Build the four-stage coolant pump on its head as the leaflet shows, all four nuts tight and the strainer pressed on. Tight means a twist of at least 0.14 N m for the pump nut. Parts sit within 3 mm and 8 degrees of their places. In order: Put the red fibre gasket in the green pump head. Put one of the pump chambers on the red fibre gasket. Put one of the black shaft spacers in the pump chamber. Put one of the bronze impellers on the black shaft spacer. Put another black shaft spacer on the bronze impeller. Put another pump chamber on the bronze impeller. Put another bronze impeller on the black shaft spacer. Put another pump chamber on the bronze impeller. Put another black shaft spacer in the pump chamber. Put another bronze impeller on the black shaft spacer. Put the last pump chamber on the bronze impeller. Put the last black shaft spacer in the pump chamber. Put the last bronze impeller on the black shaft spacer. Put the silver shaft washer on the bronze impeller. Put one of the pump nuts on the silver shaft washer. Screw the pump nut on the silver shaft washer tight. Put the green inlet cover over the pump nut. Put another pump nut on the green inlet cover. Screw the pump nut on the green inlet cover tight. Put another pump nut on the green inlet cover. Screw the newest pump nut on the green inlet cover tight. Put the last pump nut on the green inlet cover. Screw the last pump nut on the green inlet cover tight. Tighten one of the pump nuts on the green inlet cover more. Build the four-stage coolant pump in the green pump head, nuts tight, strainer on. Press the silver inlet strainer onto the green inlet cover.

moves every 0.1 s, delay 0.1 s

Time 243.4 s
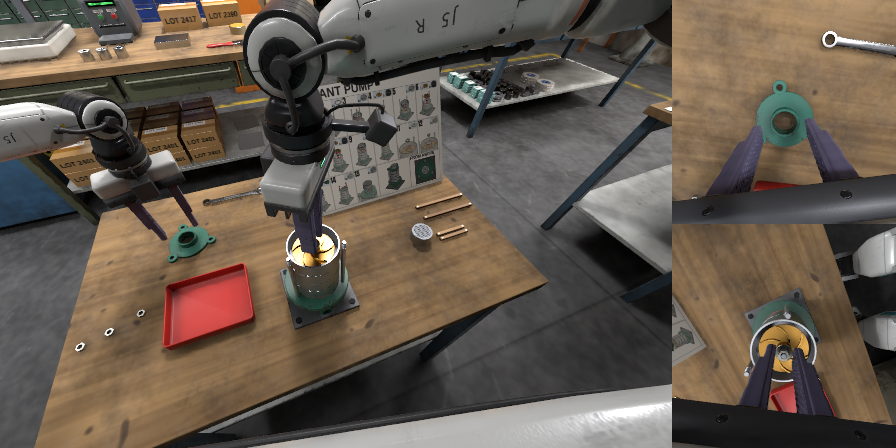C550 R490586311500600499487499401023e564505305 L410617342500600500581500559056e385531273 E493550

R500501500500448500500e501509504
R500500500500448500500
R500500500500448499500
R500500500500448500500
R500500500500447500500
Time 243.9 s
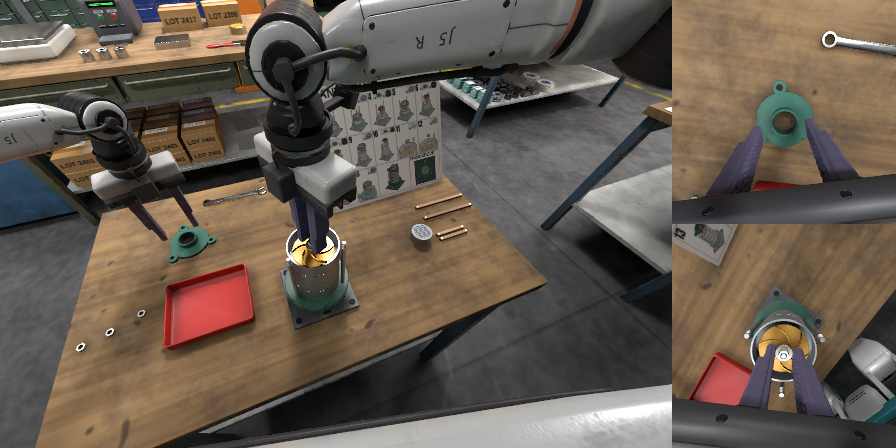C550 R490587311501600500583499444023e565513308 L410617342500600500581500559056e385531273 E493550

R500500500500447500500e500506502
R500500499500448499500
R500500500500448500500
R500501500500447500500
R500500500500447500500
